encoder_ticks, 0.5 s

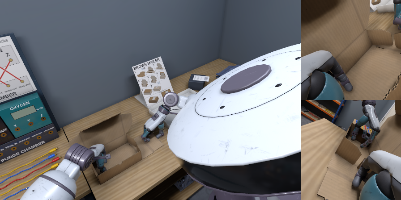R joints 64 47 -42 98 95 -70 -54, 672 -180 4, 1 16 -99, 10 98 16, 24, tips 24 26 134, 25 87 135, 8 54 93. L joints 74 50 -60 117 47 -64 38, 669 111 23, -3 -8 -100, -90 43 -1, 21, tips 21 -29 153, 22 -87 155, 9 -54 93. Torso joints 454. Base. Camera 16 202 808, 70 -42 -57, -56 -82 -9
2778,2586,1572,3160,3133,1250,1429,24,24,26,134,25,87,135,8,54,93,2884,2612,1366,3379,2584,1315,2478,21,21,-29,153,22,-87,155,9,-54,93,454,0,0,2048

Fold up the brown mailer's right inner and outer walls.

2787,2579,1572,3158,3134,1245,1436,9,24,35,131,25,87,135,8,54,93,2867,2610,1357,3367,2565,1336,2479,6,26,-34,154,21,-85,156,9,-54,93,453,0,0,2048
